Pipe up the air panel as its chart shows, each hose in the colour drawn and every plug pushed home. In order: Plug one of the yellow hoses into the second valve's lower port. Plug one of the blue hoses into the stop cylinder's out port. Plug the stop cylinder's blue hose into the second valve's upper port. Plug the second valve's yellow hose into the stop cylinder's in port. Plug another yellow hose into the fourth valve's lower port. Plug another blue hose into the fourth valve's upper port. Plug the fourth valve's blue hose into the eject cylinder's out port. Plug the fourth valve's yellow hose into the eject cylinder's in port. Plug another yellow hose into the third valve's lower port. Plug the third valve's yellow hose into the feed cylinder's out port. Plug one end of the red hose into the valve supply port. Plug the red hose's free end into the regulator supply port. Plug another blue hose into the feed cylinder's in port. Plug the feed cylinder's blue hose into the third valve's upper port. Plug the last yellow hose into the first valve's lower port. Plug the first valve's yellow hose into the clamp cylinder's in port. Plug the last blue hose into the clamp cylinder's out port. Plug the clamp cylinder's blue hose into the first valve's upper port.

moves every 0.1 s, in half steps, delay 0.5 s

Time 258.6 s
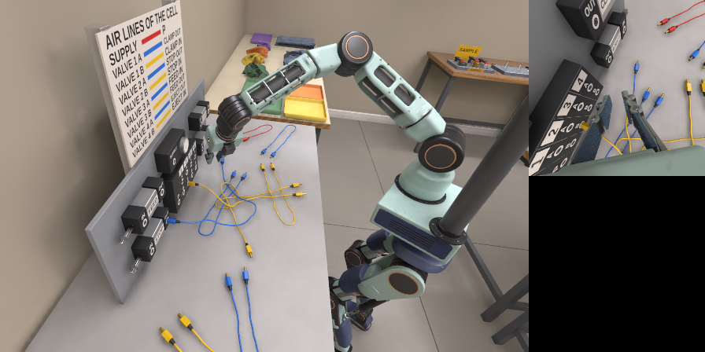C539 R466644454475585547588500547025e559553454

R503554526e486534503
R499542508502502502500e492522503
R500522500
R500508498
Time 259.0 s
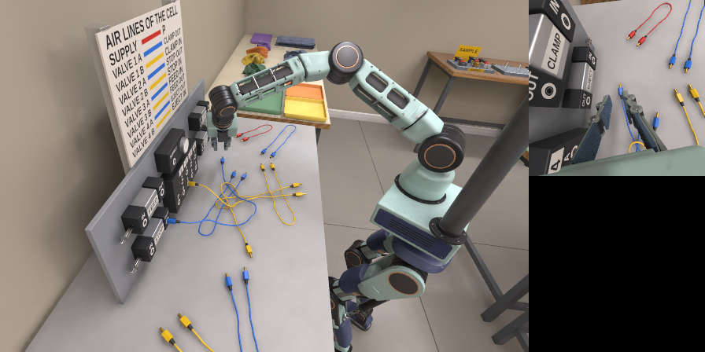C539 R468648478492585552599500515025e556561458

R500500498500500500500
hold
hold
R500520500
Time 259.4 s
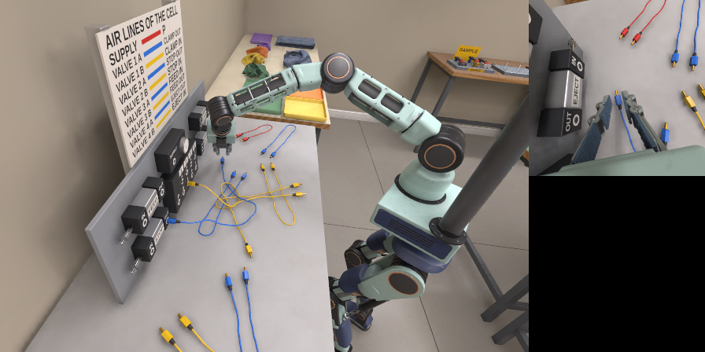C539 R469658483496585553600500508025e553568459

R498540500
R496546500
R498536498
R500522500
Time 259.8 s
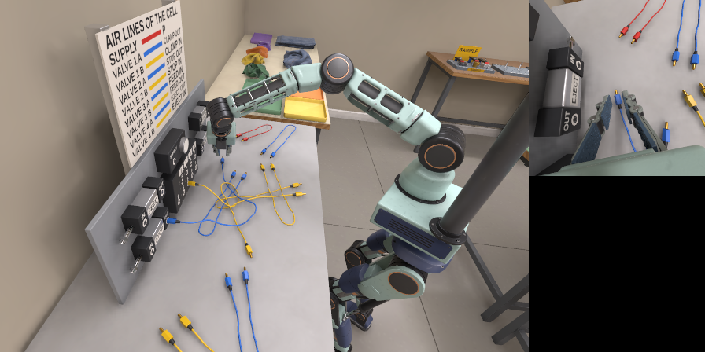C539 R469659483496585553600500508025e553569459

R500510500
R500504500
R500504498500500500475
hold
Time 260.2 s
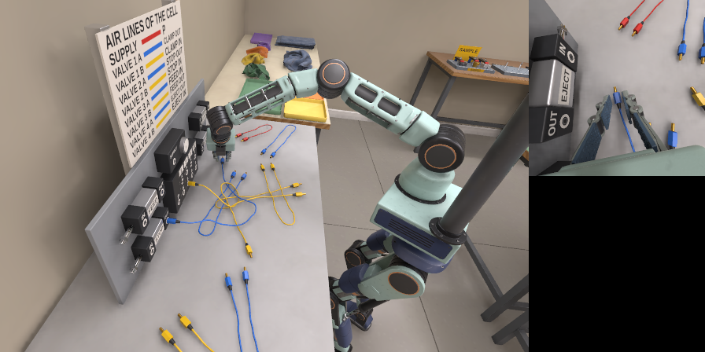C539 R468666483496585553600500508025e552572459

hold
R500502500
hold
hold
hold
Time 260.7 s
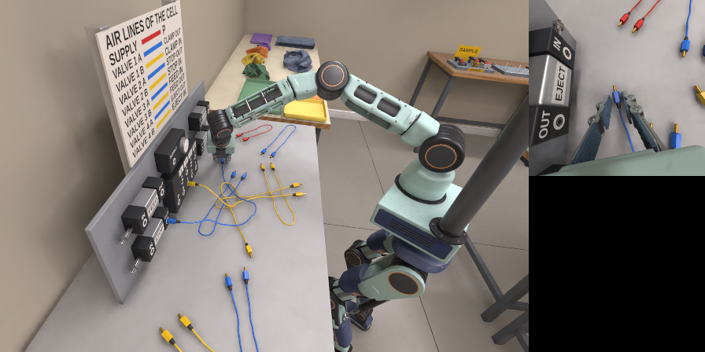C539 R468668483495585553600500508023e551574459

hold
R502482498
R501460494500498500500
R502434480500488500500e521454506
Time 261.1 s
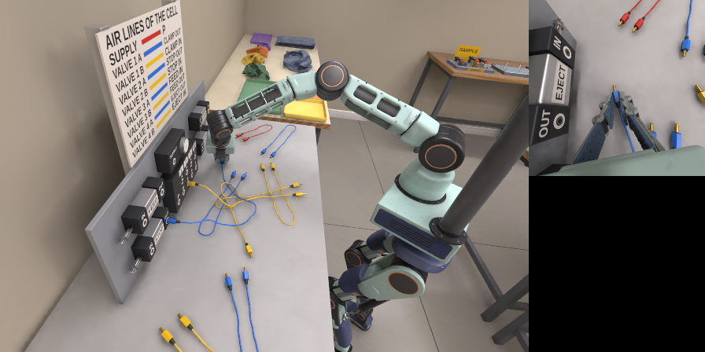C539 R468668483495585553600500508013e551574459

R504424463500476500500e531438509
R506436445500460500500e539430510
R508458429500448498500e543434511
R510472426500444498500e543444511
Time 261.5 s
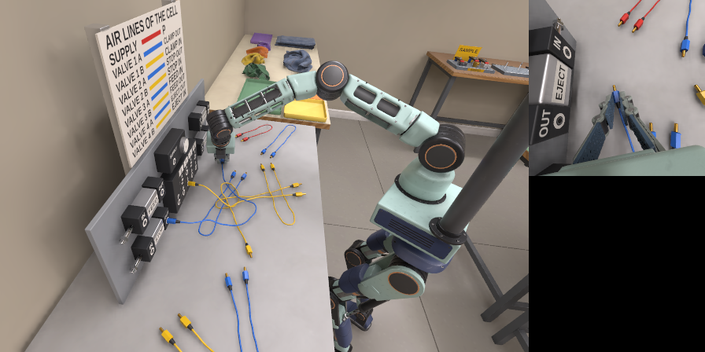C539 R468667482496585553600500508013e551573458

R508476427498442498500e543450511
R508476425498442498500e544456513
R510476423498442498500e542462514
R508476425498442500500e540468516
